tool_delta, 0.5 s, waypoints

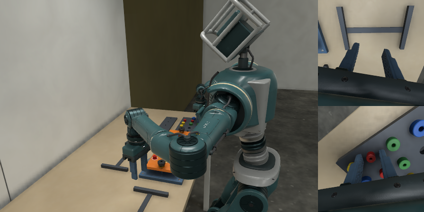R 242 664 1562, 0 100 -1, -64 -1 -77, 33. L -89 533 804, 0 100 1, -54 0 -84, 47. Base. Camera 699, -1 34 94, 100 4 0

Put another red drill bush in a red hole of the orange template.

R500500502500500500474 B500500500
